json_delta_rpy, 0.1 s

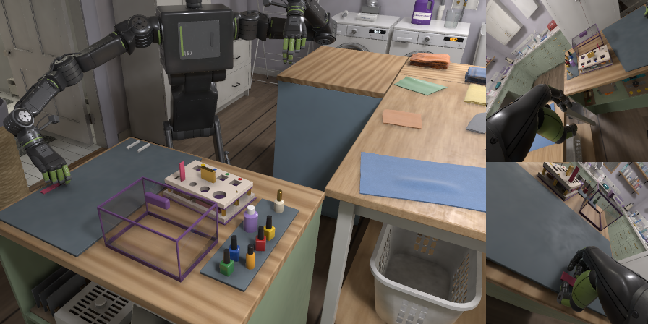R 491 -547 9, 0 0 -100, 76 65 0, 13, tips 17 27 106, 17 67 108, 7 43 74, -10 40 66, -21 39 59. L 400 249 325, 1 0 -100, -91 42 -1, 32, tips 15 -23 124, 24 -70 125, 7 -70 125, -10 -41 66, -21 -39 60. Base. Camera 1659 -317 698, -82 26 -50, 30 95 1

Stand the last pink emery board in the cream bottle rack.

{"right": {"position": {"x": 0.0, "y": 0.1, "z": -0.6}}}
